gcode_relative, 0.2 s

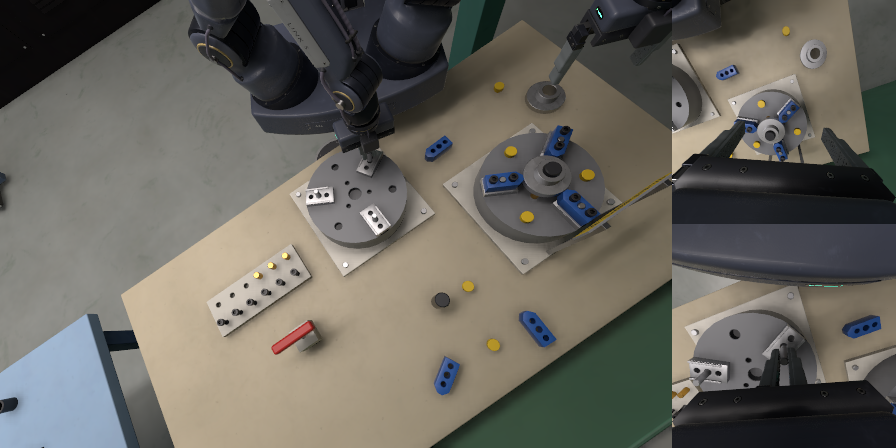R 271 25 128, -1 0 -100, -18 98 1, 11. L 302 401 293, 0 0 -100, 0 100 0, 110. Base. Camera 638 22 763, -31 -14 -94, 13 97 -19

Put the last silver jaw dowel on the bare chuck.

T1 G91 G1 X-0.3 Y0.2 Z-1.2 A0.0 B0.0 C0.0 S0.0
